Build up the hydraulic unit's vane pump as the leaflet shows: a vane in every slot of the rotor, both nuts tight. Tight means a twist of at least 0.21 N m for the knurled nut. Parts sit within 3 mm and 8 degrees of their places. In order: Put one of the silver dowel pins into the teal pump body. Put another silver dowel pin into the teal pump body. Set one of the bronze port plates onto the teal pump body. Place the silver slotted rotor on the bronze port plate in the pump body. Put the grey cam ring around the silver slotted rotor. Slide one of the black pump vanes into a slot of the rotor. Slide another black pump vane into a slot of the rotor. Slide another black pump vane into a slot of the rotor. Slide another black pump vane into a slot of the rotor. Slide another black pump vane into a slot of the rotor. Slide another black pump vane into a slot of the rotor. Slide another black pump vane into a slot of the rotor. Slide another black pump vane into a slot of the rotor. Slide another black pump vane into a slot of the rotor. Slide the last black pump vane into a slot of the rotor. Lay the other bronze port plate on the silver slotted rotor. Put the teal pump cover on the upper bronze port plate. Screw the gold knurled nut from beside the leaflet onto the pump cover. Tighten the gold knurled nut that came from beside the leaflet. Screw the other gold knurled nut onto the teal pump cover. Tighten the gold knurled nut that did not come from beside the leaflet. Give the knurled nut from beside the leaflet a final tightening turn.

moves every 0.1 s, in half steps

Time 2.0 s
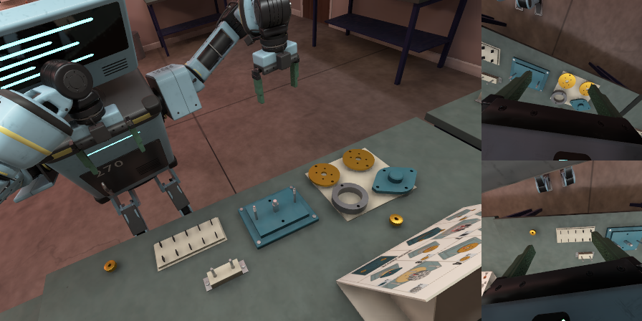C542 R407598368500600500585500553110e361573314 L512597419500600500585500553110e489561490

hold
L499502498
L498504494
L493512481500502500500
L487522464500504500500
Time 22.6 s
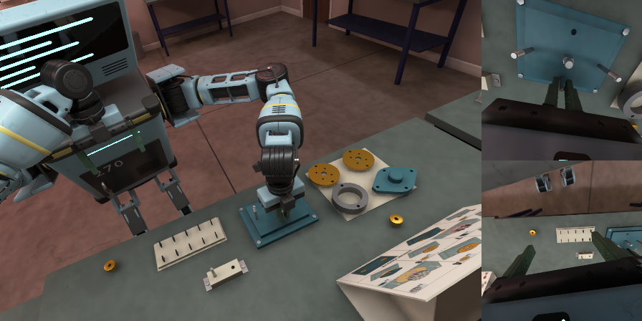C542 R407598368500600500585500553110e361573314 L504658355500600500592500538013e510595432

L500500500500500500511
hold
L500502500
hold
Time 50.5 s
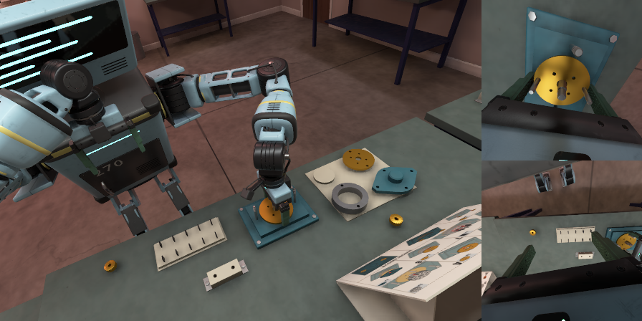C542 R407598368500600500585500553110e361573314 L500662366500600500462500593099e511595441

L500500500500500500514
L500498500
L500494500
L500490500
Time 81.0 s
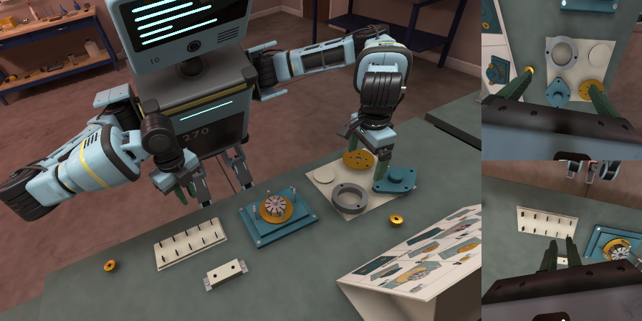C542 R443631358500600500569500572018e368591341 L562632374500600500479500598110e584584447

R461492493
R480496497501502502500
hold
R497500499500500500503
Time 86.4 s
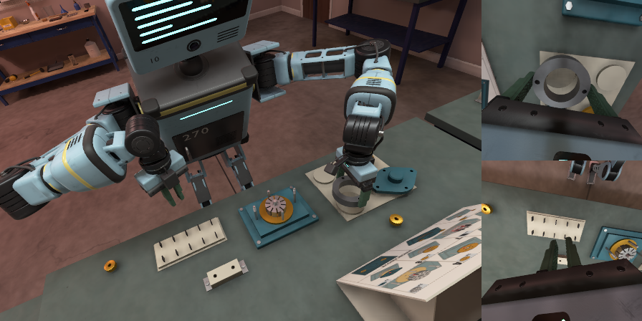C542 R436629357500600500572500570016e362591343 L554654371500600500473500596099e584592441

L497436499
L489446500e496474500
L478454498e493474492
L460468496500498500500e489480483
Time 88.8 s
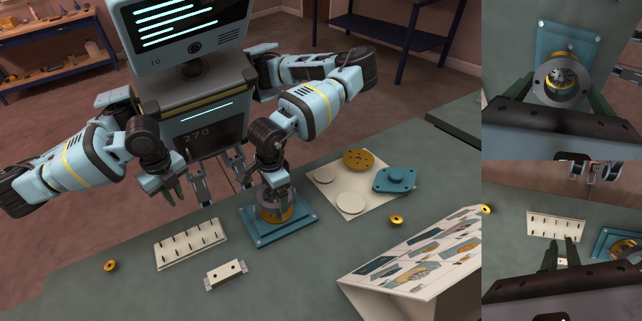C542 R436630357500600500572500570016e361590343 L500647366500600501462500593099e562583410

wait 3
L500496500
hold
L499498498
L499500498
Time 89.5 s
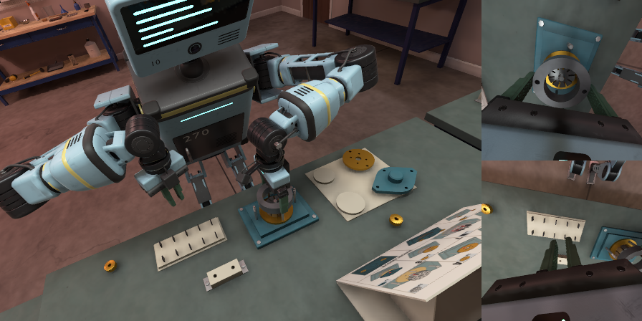C542 R436629357500600500572500570016e361590343 L500647365500600500463500593099e562582410

L497502499
L498502501
L500502500
L500502500
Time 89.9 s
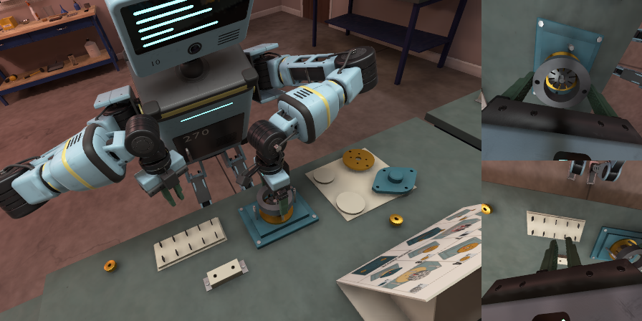C542 R436629357500600500572500570016e361590343 L500649365500600500463500593099e562583410

L500502500
L498502501
hold
L499498503
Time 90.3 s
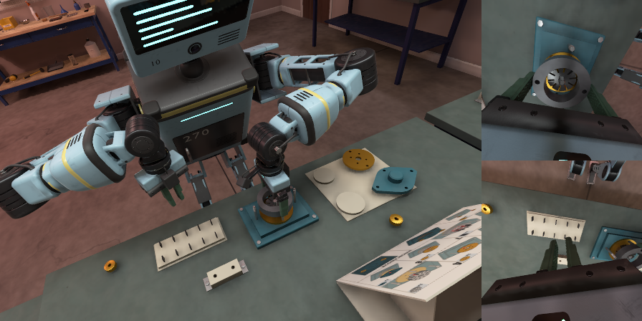C542 R436629357500600500572500570016e361590343 L500650365500600500462500593099e562584409

L501496502
hold
hold
hold
L500496500
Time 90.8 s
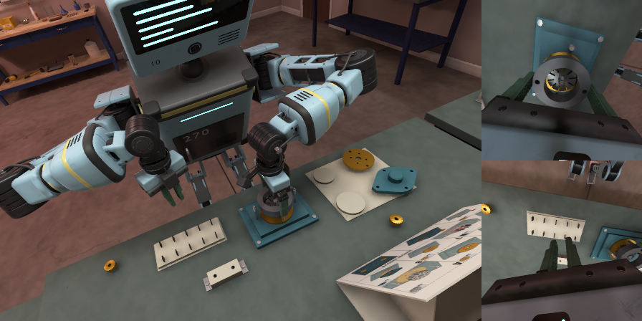C542 R436629357500600500572500570016e361590343 L500651365500600500463500593099e562584410

L500498500
L500502500
L500504500
L500506500
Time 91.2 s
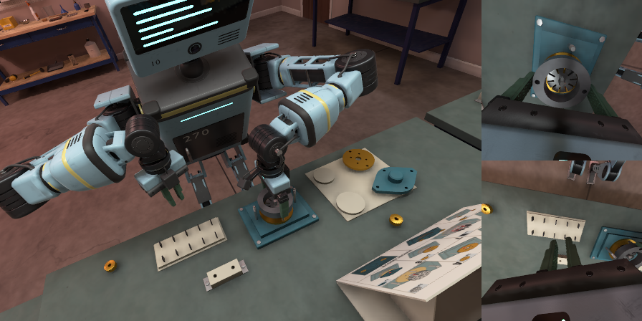C542 R436629357500600500572500570016e361590343 L500652365500600500463500593099e562585409

L498506501
L498502501
L500498500
hold
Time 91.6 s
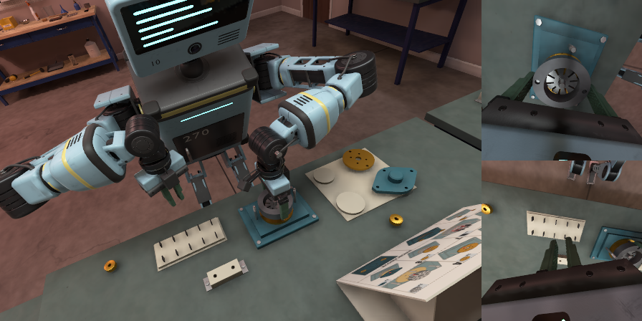C542 R436629357500600500572500570016e361590343 L500653365500600500463500593099e562586409

L500496500
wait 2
L500498500
L498500501
L500504500
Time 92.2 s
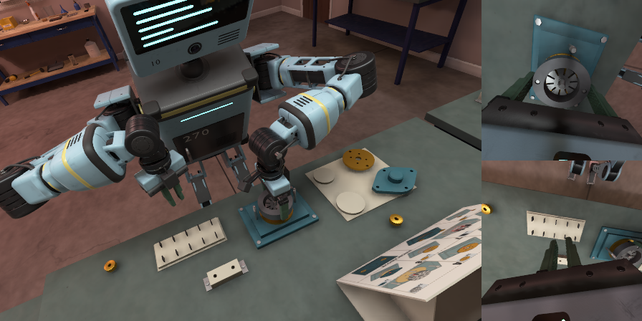C542 R436629357500600500572500570016e361590343 L500654365500600500462500593099e562586409

L501508502
L500510500e500498500
L500508500e497496499
L498506501e497496499
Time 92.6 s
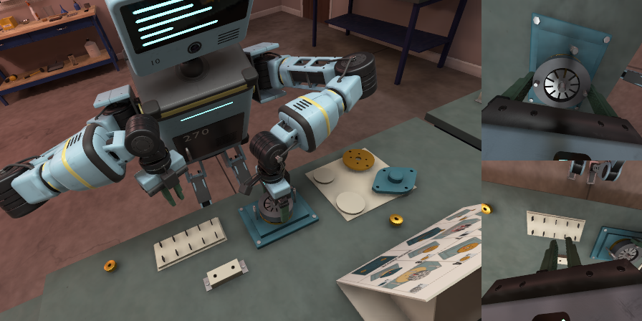C542 R436630357500600500571500570016e361590343 L500657365500600501462500593099e562587409

L500506500e497496499
L500502500e498490501
L500502500e497494499
L500504500e500498500
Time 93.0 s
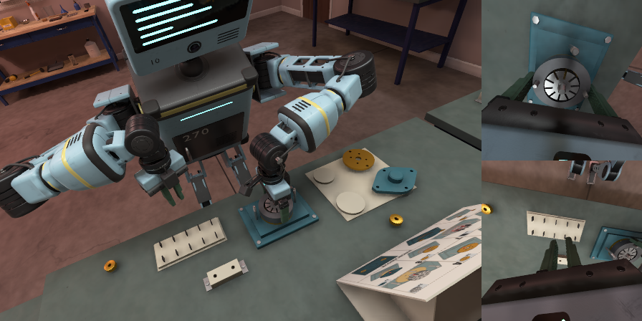C542 R436629357500600500572500570016e361590343 L500658365500600500462500593099e561586409

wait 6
L500502500
L500500500
L500498500
hold
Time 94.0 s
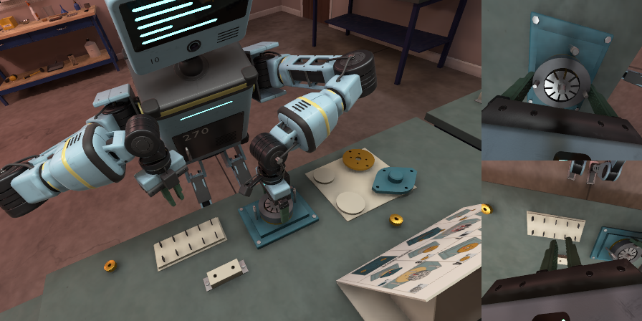C542 R436629357500600500572500570016e361589344 L500658365500600500462500593099e561585409

L500500500500500500514
L500500500500500500510
L500492500500500500511
L500482500
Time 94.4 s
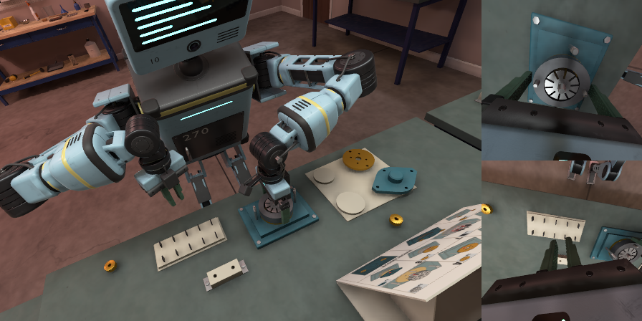C542 R436629357500600500572500570016e361589344 L500657365500600500462500593110e561585409

L500468500
L500452500
L503444503e503468514
L512446508e507468519
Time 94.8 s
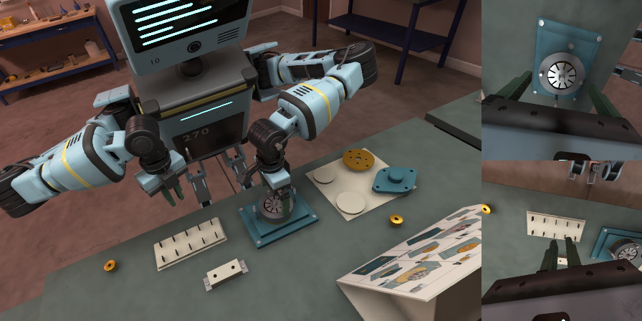C542 R436630357500600500571500570016e361590343 L500647366500600500462500593110e561580410

L526456518500502500500e522478530
L547468527500504500500e536488544
L563486538500506500500e550500558
L575496547500508500500e556508571
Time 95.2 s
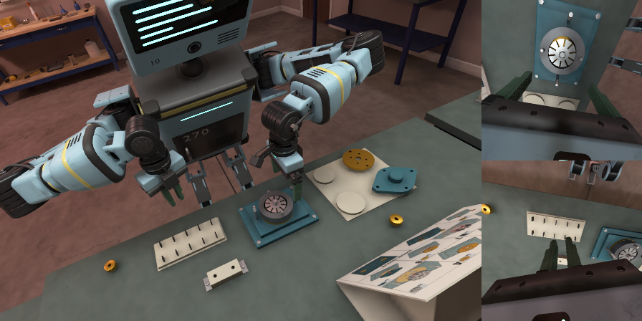C542 R436629357500600500572500570016e361590343 L511641372500600500466500594110e569578420

L580498549500508500500e555510578
L582502553502506499500e552516583
L581498551500506500500e547516587
L581498551500508500500e543518591
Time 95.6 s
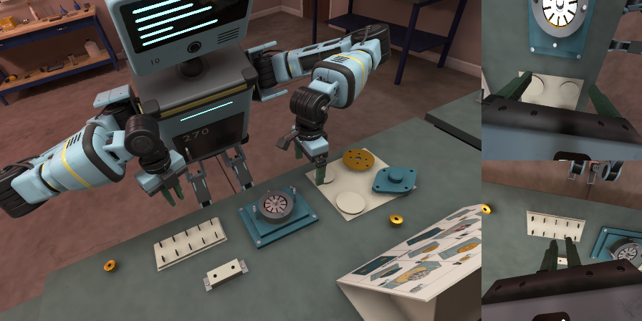C542 R436629357500600500572500570016e361590343 L529641383500600499471501596110e580581438

L584500552502508499500e536522591
L582502553502506499500e527524590
L580502549500506500500
L581502551502508499500
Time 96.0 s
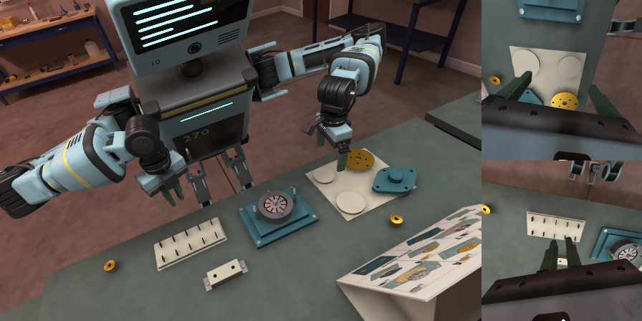C542 R436630357500600500571500570016e361590343 L547641395499600500476500597110e587586458

L581498551502508499500
L583500550500508500500
L577504546499506498500
L572512544501506497500
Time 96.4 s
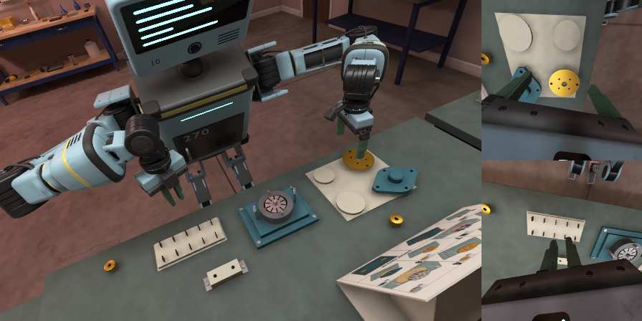C542 R436629357500600500572500570016e361590343 L564642405500600500482500598110e588593477

L558524536
L545536528500502500500
L531542520
L520542514
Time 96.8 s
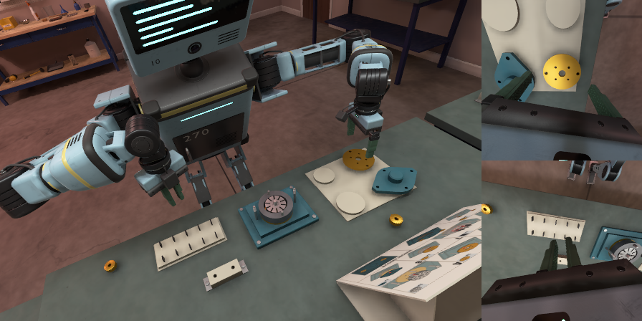C542 R436629357500600500572500570016e361590343 L573649411500600500483500599110e587599486

L511532507
L506518504
L503508501
hold
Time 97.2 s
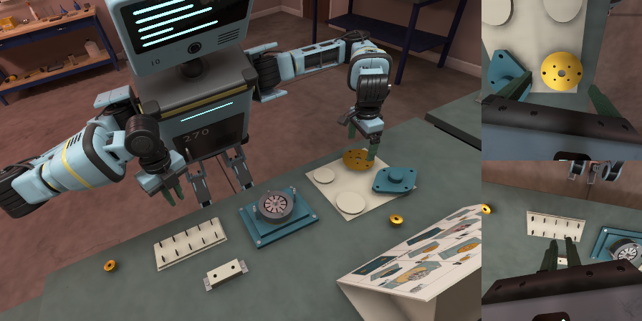C542 R436629357500600500572500570016e361590343 L574653412500600500483500599110e587600488

hold
hold
R500508500500502500500
R503518501500508500500
R506538504500516500500
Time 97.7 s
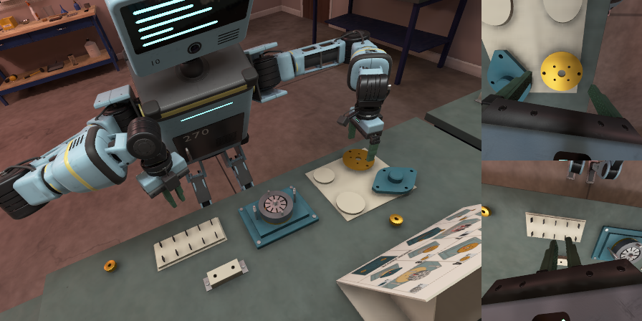C542 R436631357500600500573500568016e361591343 L574653412500600500483500599110e587600488

R510556505500522500500
R512570504500528500500
R513578506500532500503
R513578506500530500500
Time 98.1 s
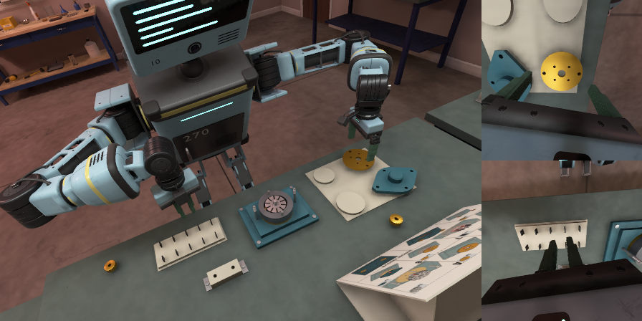C542 R439648358500600500587500550019e363598342 L574653412500600500483500599110e587600488

R512572504500526500496
R508562504500520500500e506526498
R503550503500512500500
R501538502
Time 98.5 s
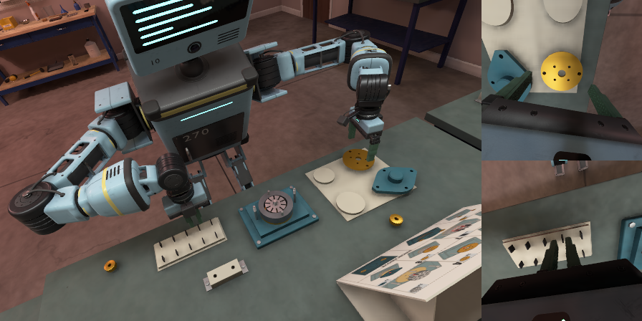C542 R440661359499600500592500538015e365604341 L574653412500600500483500599110e587600488

R500530500499502498500
R500520500
R500512500500500500500
hold
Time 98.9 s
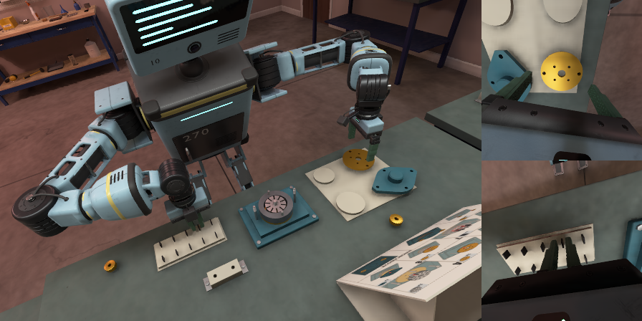C542 R440664359500600500593500538015e365607341 L574653412500600500483500599110e587600488

hold
hold
R500500500500500500494
R501500502500500500485
hold
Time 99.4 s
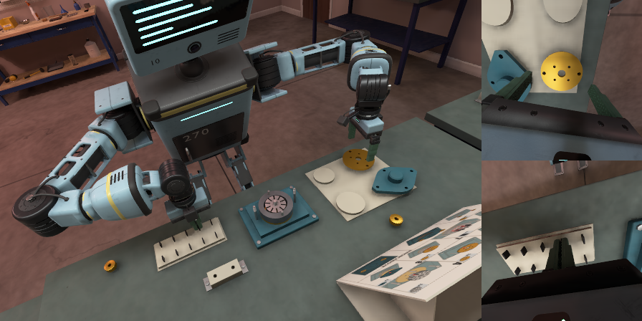C542 R440664359500600500593500538002e365607341 L574653412500600500483500599110e587600488

hold
hold
R500496500
R500492500
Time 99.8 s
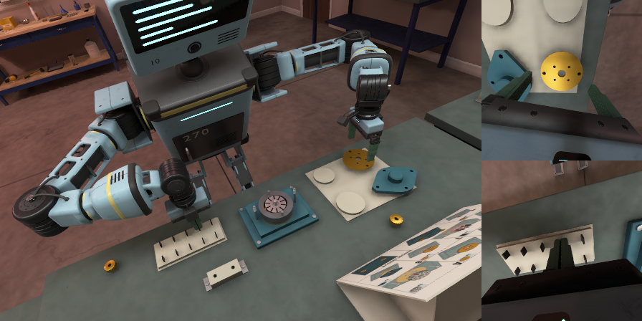C542 R440664359500600500593500538002e365607341 L574653412500600500483500599110e587600488

R500482500
R500470500
R502454499
R507444502500496500500
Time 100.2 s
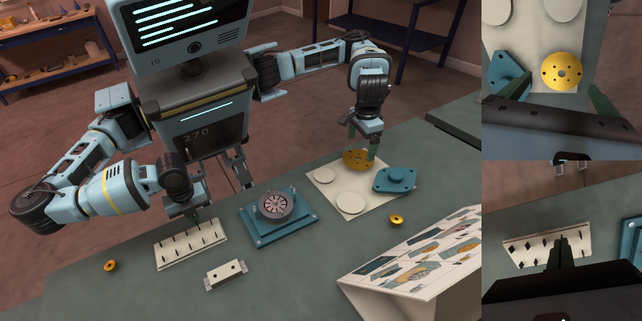C542 R441658359500600500593500538002e365604341 L574653412500600500483500599110e587600488

R522446502500490500500
R539454502500482500500
R557464504500476500500e562474488
R566472505500470500500e573478490
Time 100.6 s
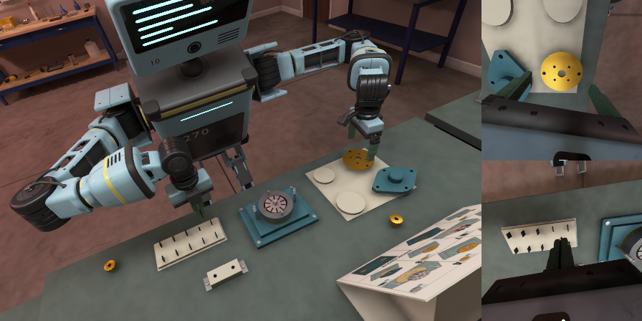C542 R448647360500600500587500549002e374598339 L574653412500600500483500599110e587600488

R570478506500468500500e576484493
R573478507500468500500
R572480505500468500500
R572480505500468500500
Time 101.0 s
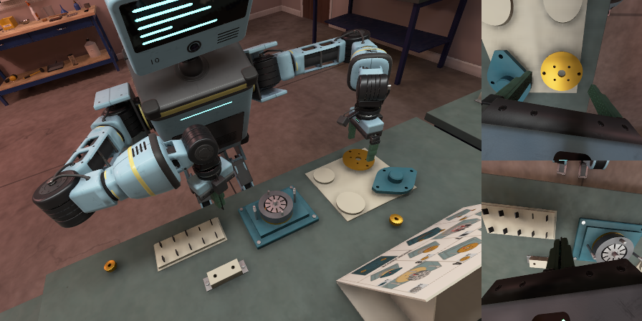C542 R464643361499600500573500568002e391595338 L574653412500600500483500599110e587599488

R572482505499466498500
R574486504499466498500
R579492505499468498500
R583498505500468500500
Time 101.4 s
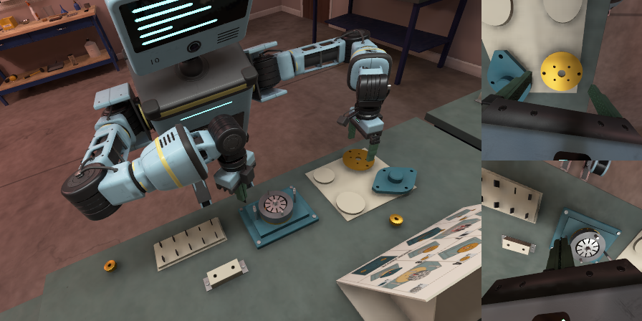C542 R478640362500600500556500583002e407594340 L574653412500600500483500599110e587599488

R586502506500468500500
R586504506499470498500
R579506507499472498500
R568512505499474498500
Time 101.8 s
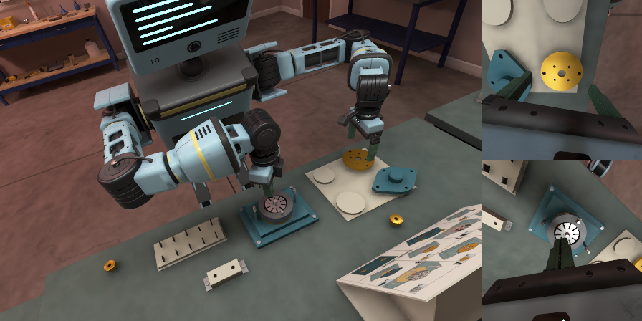C542 R499640364500600501532500595002e424594346 L574653412500600500483500599110e587599488

R548522503499482498500
R526528501499492498500
R509530501
R500530500500498500500
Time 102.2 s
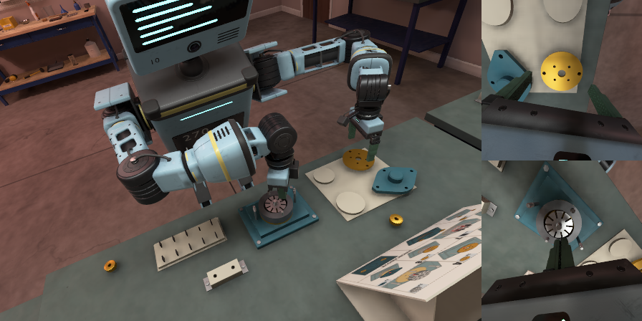C542 R506645364500600500524500597002e430597349 L574653412500600500483500599110e587599488

R497522499
R500512500
hold
R500502500
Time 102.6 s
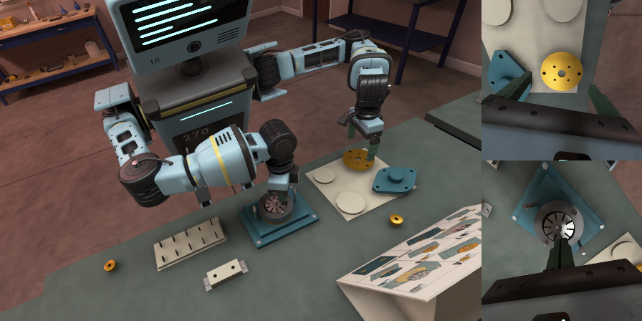C542 R506649364500600500523500597002e430599349 L574653412500600500483500599110e587599488

hold
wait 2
R500500500500502500500
R500502500
hold
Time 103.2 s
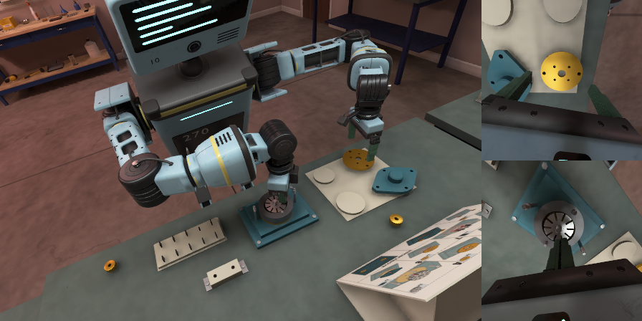C542 R506649364500600500524500597002e430599349 L574653412500600500483500599110e587599488

R499504498
R499506498
R500506500
R500504500
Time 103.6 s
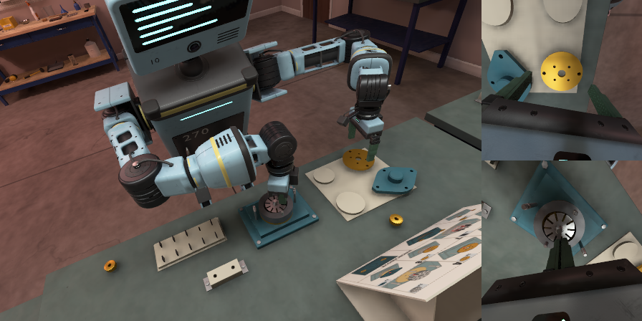C542 R506650364500600500524500597002e430600349 L574653412500600500483500599110e587599488

hold
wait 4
R498500501
hold
R501502502
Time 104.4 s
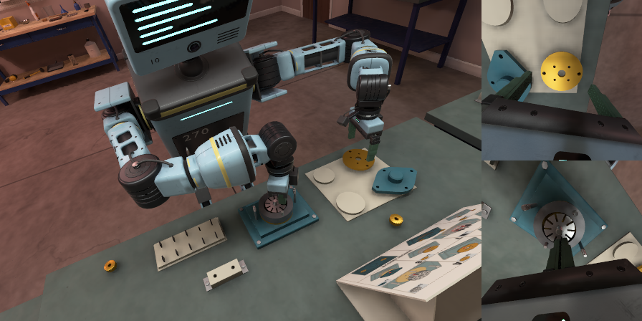C542 R505650364500600500524500597002e430600349 L574653412500600500483500599110e587599488

hold
R500502500
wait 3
R500502500
R500504500
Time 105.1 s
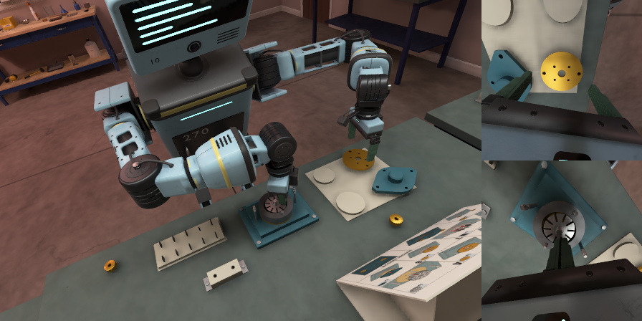C542 R505651364500600500524500597002e430600349 L574653412500600500483500599110e587599488

R500508500
R500510500
R500508500
R500506500500500500514
